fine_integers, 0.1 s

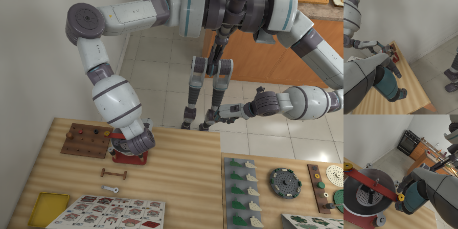R 524 -350 189, 0 2 -100, -100 0 0, 29, tips 21 33 153, 34 82 155, 9 83 155. L 414 23 226, -2 -2 -100, 2 100 -2, 23, tips 21 -28 153, 22 -88 154, 9 -54 93. Base. Camera 916 -216 1113, -50 -2 -87, -9 100 3
52403,-34954,18913,-22120,22159,212,2872,2115,3348,15337,3386,8250,15495,899,8270,15455,41428,2339,22553,-321,-31175,265,2310,2146,-2786,15302,2215,-8846,15424,860,-5428,9291,0,0,0

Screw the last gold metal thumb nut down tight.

52383,-34694,18854,-26560,16796,164,2875,2112,3361,15337,3433,8230,15491,899,8285,15451,41410,2339,22548,-319,-31176,280,2325,2126,-2759,15305,2182,-8853,15418,853,-5422,9262,-3,7,1
